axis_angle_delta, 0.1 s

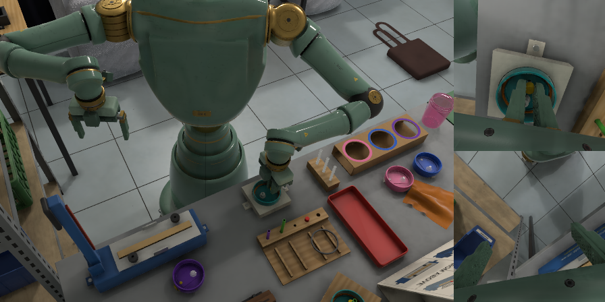R 362 -242 234, 0 0 -100, 0 100 0, 110. L 386 228 46, 0 0 -100, 88 48 0, 11. Base. Camera 1062 108 1058, -62 -2 -78, -4 100 1

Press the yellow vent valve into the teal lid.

right position: 0.0 0.0 0.0
left position: 0.0 0.0 0.0; rotation: -0.27 -0.95 -0.14 0.1; gripper: 0.0
base: 0.0 0.0 0.0
